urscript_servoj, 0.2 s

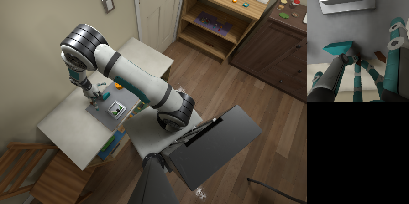R joints -32 54 94 0 33 -18, 534 301 48, 0 0 -100, 63 77 0, 10, tips 0 -12 146, 106 -34 135, 9 12 146, -8 10 147, -106 -35 135. Torso joints 756. Camera -11 158 895, 30 -20 -93, -55 -83 0
servoj([-0.5655, 0.9365, 1.6338, -0.0054, 0.5678, -0.3133])
rq_move(238)
set_thumb([0.000, -0.012, 0.146])
set_index([0.106, -0.034, 0.135])
set_middle([0.009, 0.012, 0.146])
set_ring([-0.008, 0.010, 0.147])
set_little([-0.106, -0.035, 0.135])
set_torso([0.756])

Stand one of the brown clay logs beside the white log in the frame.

rq_move(255)
set_thumb([0.000, -0.006, 0.143])
set_index([0.100, -0.032, 0.140])
set_middle([0.005, 0.007, 0.143])
set_ring([-0.004, 0.007, 0.144])
set_little([-0.100, -0.033, 0.139])
